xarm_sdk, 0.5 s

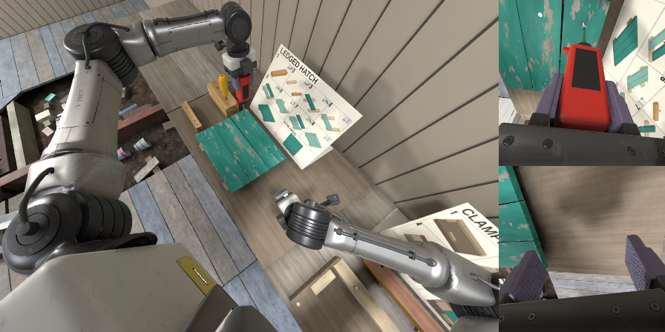R 337 -5 192, 25 19 -95, -24 -94 -25, 94. L 563 385 273, -4 -13 -99, 96 -27 0, 42. Base. Head 41 68. Camera 203 38 711, 28 25 -93, 66 -75 0
right.set_servo_cartesian([337.3, -5.3, 192.0, -165.1, -10.8, -17.1])
right.set_gripper_position(848)
left.set_servo_cartesian([563.4, 385.1, 273.1, 179.9, 8.0, 74.4])
left.set_gripper_position(378)
base.move(0.0, 0.0, 0.0)
head.move(41.2, 67.8)

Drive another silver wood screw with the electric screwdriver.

right.set_servo_cartesian([337.0, -5.5, 191.9, -165.1, -10.8, -17.1])
left.set_servo_cartesian([559.9, 386.0, 270.1, 180.0, 7.9, 74.4])
left.set_gripper_position(280)
